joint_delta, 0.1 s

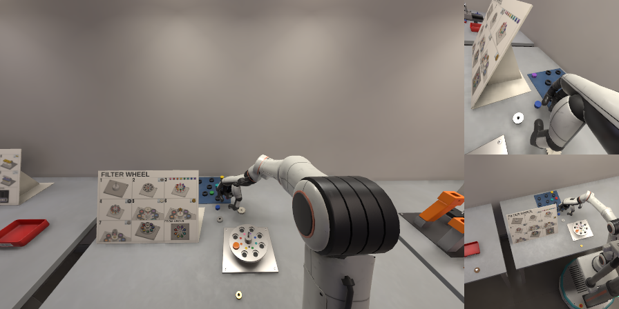R joints -1 14 105 32 61 -78, 594 172 52, -23 25 -94, 75 66 -1, 23, tips 23 34 156, 24 95 156, 9 62 105, -14 57 93, -30 56 84. Torso joints 384. Base. Camera 33 154 629, 88 -2 -47, -3 -100 0

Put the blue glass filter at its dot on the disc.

R495520506550470526496t500504500i501493498m500500497r500501497l500500498 B500500500
